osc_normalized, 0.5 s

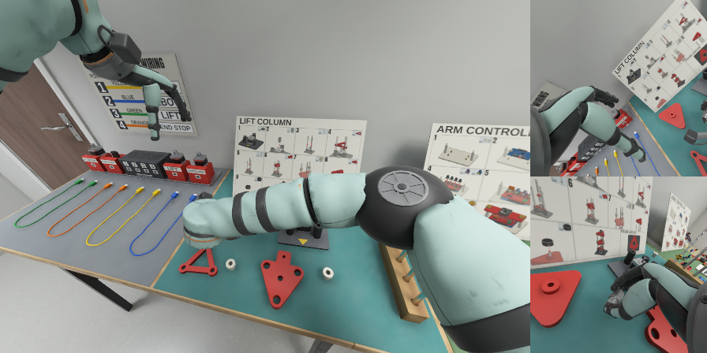R 486 144 53, 33 20 -92, 53 -84 1, 24, tips 12 20 104, 20 55 105, 5 59 106. L 484 286 342, 0 0 -100, -100 0 0, 81, tips 13 10 103, 18 -89 104, 3 -90 105. Base. Camera 190 24 465, 77 20 -60, 22 -97 -4

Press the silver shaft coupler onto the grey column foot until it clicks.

[-0.016, 0.015, -0.135, 0.000, 0.000, 0.000, 0.78, 0.000, 0.000, 0.000, 0.000, 0.000, 0.000, 0.000, 0.000, 0.000, 0.000, -0.002, 0.000, 0.000, 0.000, 0.000, -1.00, 0.000, 0.000, 0.000, 0.000, 0.000, 0.000, 0.000, 0.000, 0.000, 0.000, 0.000, 0.000]
